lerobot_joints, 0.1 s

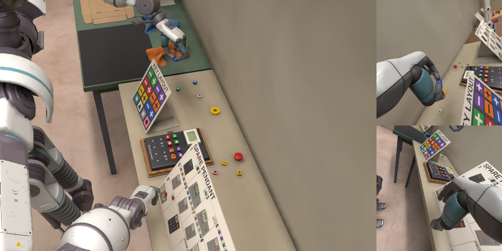R joints 31 90 -73 133 49 -16 3, 310 -293 878, 4 5 -100, 58 81 6, 70, tips 21 13 153, 30 103 155, 6 104 155. L joints 80 79 -91 117 107 -26 -25, 557 276 1055, 10 -30 -95, -67 68 -28, 4, tips 24 -40 133, 28 -72 135, 8 -56 78. Torso joints 570. Base. Camera 275 -1005 2094, 17 65 -74, 97 -24 1
{"right_j1.pos": 30.8, "right_j2.pos": 89.7, "right_j3.pos": -73.4, "right_j4.pos": 133.4, "right_j5.pos": 49.2, "right_j6.pos": -16.4, "right_j7.pos": 2.8, "right_grip.pos": 59, "right_thumb_x.pos": 21.3, "right_thumb_y.pos": 13.1, "right_thumb_z.pos": 153.3, "right_index_x.pos": 29.8, "right_index_y.pos": 103.3, "right_index_z.pos": 154.9, "right_middle_x.pos": 5.8, "right_middle_y.pos": 103.6, "right_middle_z.pos": 154.5, "left_j1.pos": 80.0, "left_j2.pos": 79.4, "left_j3.pos": -91.4, "left_j4.pos": 116.9, "left_j5.pos": 107.3, "left_j6.pos": -25.5, "left_j7.pos": -24.9, "left_grip.pos": 3, "left_thumb_x.pos": 24.2, "left_thumb_y.pos": -39.8, "left_thumb_z.pos": 133.1, "left_index_x.pos": 27.7, "left_index_y.pos": -71.9, "left_index_z.pos": 135.1, "left_middle_x.pos": 8.5, "left_middle_y.pos": -56.3, "left_middle_z.pos": 78.4, "t1.pos": 569.7, "forward.pos": 0.0, "left.pos": 0.0, "turn_left.pos": 0.0}

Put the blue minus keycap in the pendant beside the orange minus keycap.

{"right_j1.pos": 30.8, "right_j2.pos": 89.6, "right_j3.pos": -73.4, "right_j4.pos": 133.4, "right_j5.pos": 49.3, "right_j6.pos": -16.5, "right_j7.pos": 2.7, "right_grip.pos": 59, "right_thumb_x.pos": 21.4, "right_thumb_y.pos": 12.8, "right_thumb_z.pos": 153.3, "right_index_x.pos": 29.8, "right_index_y.pos": 103.5, "right_index_z.pos": 154.9, "right_middle_x.pos": 5.8, "right_middle_y.pos": 104.0, "right_middle_z.pos": 154.5, "left_j1.pos": 82.3, "left_j2.pos": 79.2, "left_j3.pos": -94.9, "left_j4.pos": 122.5, "left_j5.pos": 87.2, "left_j6.pos": -21.4, "left_j7.pos": -1.4, "left_grip.pos": 0, "left_thumb_x.pos": 25.8, "left_thumb_y.pos": -49.6, "left_thumb_z.pos": 128.7, "left_index_x.pos": 29.0, "left_index_y.pos": -63.2, "left_index_z.pos": 130.8, "left_middle_x.pos": 8.5, "left_middle_y.pos": -56.3, "left_middle_z.pos": 78.4, "t1.pos": 569.8, "forward.pos": 0.0, "left.pos": 0.0, "turn_left.pos": 0.0}
